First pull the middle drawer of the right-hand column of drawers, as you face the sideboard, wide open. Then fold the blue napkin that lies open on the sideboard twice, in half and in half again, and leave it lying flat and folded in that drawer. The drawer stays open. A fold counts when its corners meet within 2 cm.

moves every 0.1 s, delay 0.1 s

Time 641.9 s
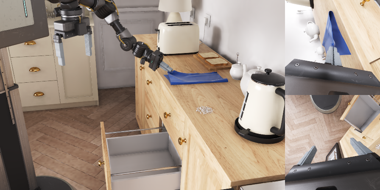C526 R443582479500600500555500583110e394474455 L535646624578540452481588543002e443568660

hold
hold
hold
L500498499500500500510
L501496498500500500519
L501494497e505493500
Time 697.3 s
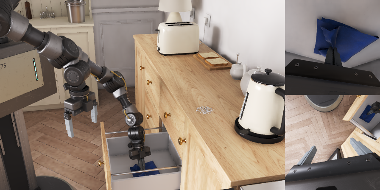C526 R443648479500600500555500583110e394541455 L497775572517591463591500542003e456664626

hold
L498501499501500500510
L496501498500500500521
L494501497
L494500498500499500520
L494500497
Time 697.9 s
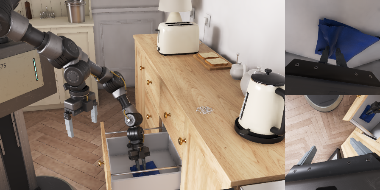C526 R443648479500600500555500583110e394541455 L496775571517591463591500542024e455664626

L494500497
hold
hold
L500500500
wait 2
L501500495
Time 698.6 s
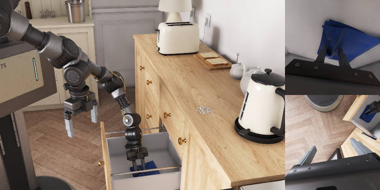C526 R443648479500600500555500583110e394541455 L493776570518591463590500543036e454664627

L502500491500500500503
L503499488
L503499489
L503499489
L502500490
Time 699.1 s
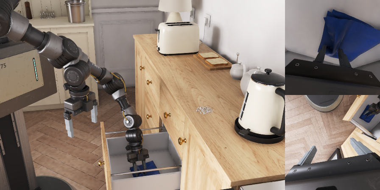C526 R443648479500600500555500583110e394541455 L495775566518591463590500543039e455665624

L502500493
hold
hold
hold
L501499497
L502499494
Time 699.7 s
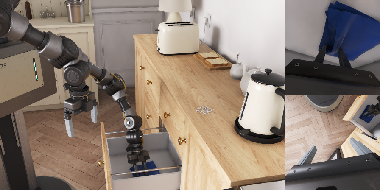C526 R443648479500600500555500583110e394541455 L495776563518591463590500543039e456666622

L503500492
L503500492e505500493
L503500493
L503499493
hold
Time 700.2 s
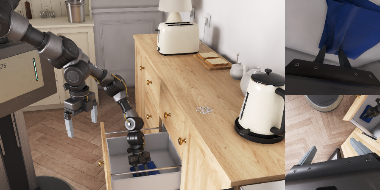C526 R443648479500600500555500583110e394541455 L497775560518591463590500543039e458666620

L501500498
hold
hold
hold
L500492498501501500500
L501486495502502500490
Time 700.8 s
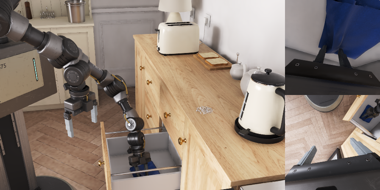C526 R443648479500600500555500583110e394541455 L497775559518591463590500543039e458667618

L503484490504505501492
L503488485505507502487
L504492480507508503500
L504497479508509503487
L504502479508509503500
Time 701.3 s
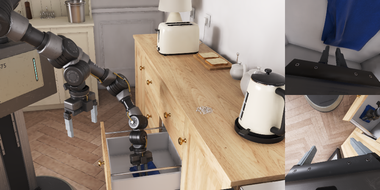C526 R443648479500600500555500583110e394541455 L499770553513594468594499535022e463664615

L503504481507508503500
L502503488505505502500
hold
hold
hold
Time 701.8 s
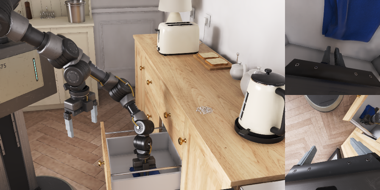C526 R443648479500600500555500583110e394541455 L500771546506597477597500524014e467664601

hold
L500506502
L500512505
L499514507
L499511508
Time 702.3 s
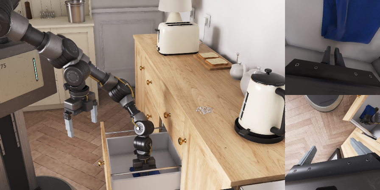C526 R443648479500600500555500583110e394541455 L500772546506597477597500524014e467665600

L498506508
L498503508
L498500508
L498500508
L498500507
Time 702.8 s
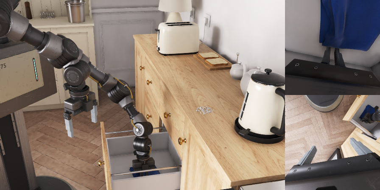C526 R443648479500600500555500583110e394541455 L499776551506597477597500524014e465666601

L498500507
hold
hold
hold
L501498494
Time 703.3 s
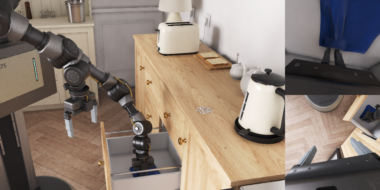C526 R443648479500600500555500583110e394541455 L499776553506597477597500524014e465666604

L501494490500500500503
L501487491
L500481498499500499508
L498479508498498499500
L494481518497496499506
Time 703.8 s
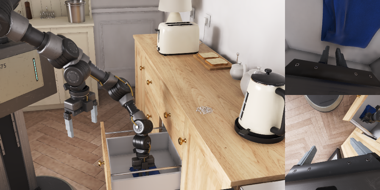C526 R443648479500600500555500583110e394541455 L499773550506597477597500524022e466664605

L492486526496494499500
L491490530494493499504e491487541
L489496532494492499500
L490500531495493498504
L489504529495493498500
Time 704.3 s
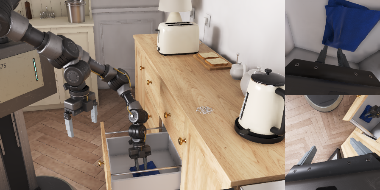C526 R443648479500600500555500583110e394541455 L495765563511595470594500535032e462658624

L491504527495494498500
L494503517497496499500
L498501507
hold
hold
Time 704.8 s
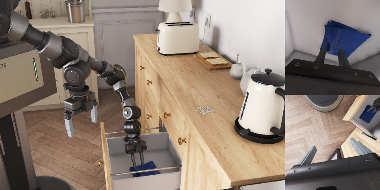C526 R443648479500600500555500583110e394541455 L491766573516593466591500542036e457657634

hold
L499500500500493501503
L499501499501485503505
L498502499502481504500
L498501499503481504506
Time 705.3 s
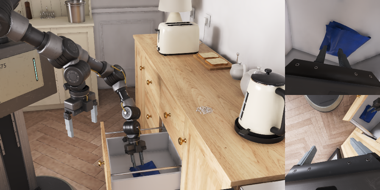C526 R443648479500600500555500583110e394541455 L491767573518593468586501551037e456657634

L498501499503481504500
L499501499502481503500
L498501499502481503500
L498501499502482504505
L498501499503482504500
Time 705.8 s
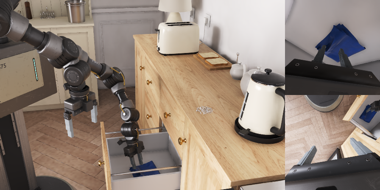C526 R443648479500600500555500583110e394541455 L490767573521595479564503577043e454660632

L498502500503481504500
L497501499502481504500e501505491
L497501499502482504504
L498501499502482503500
L498502499503481504500
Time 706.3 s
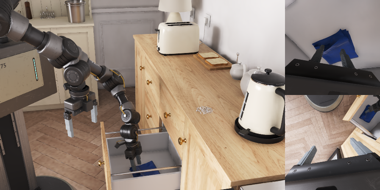C526 R443648479500600500555500583110e394540455 L489768573519597488538504592052e454663628

L498504499503481504500
L498507498502482503500
L498513499502485503500
L498517500502488503503
L500516500501493501500
